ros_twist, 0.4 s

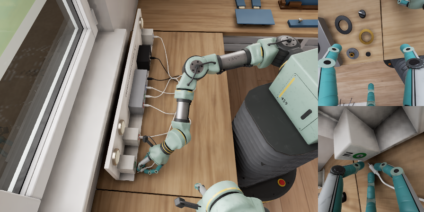R 715 -17 734, 73 13 -67, -66 -12 -74, 24, tips 0 -27 146, 15 8 147, -14 9 147. L 561 243 991, 0 0 -100, 0 -100 0, 142, tips 0 82 147, 71 -41 147, -71 -41 147. Base. Camera 684 254 1690, -11 -50 -86, -96 29 -4

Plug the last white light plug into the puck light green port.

right_twist: {linear: {x: 0.001, y: -0.001, z: -0.013}, angular: {x: 0.01, y: -0.03, z: 0.03}}
right_gripper: {position: 0.025}
right_thumb: {thumb_x: 0.000, thumb_y: 0.000, thumb_z: 0.000}
right_index: {index_x: 0.000, index_y: 0.000, index_z: 0.000}
right_middle: {middle_x: 0.000, middle_y: 0.000, middle_z: 0.000}
left_twist: {linear: {x: 0.000, y: 0.000, z: 0.000}, angular: {x: 0.00, y: 0.00, z: 0.00}}
left_gripper: {position: 0.142}
left_thumb: {thumb_x: 0.000, thumb_y: 0.000, thumb_z: 0.000}
left_index: {index_x: 0.000, index_y: 0.000, index_z: 0.000}
left_middle: {middle_x: 0.000, middle_y: 0.000, middle_z: 0.000}
cmd_vel: {linear: {x: 0.000, y: 0.000}, angular: {z: 0.000}}
